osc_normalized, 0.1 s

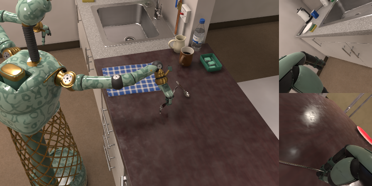R 297 -620 49, 7 -5 -100, -56 -83 0, 0, tips 10 39 103, 17 39 104, 4 44 105. L 329 192 105, 0 0 -100, -94 -34 0, 81, tips 13 10 103, 18 -89 104, 3 -89 105. Camera -709 -927 1173, 63 30 -72, 48 -88 5

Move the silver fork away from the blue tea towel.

[0.001, 0.004, 0.009, 0.000, 0.000, 0.000, 1.00, 0.000, 0.000, 0.000, 0.000, 0.000, 0.000, 0.000, 0.000, 0.000, 0.000, 0.000, 0.000, 0.000, 0.000, 0.000, -1.00, 0.000, 0.000, 0.000, 0.000, 0.000, 0.000, 0.000, 0.000, 0.000]
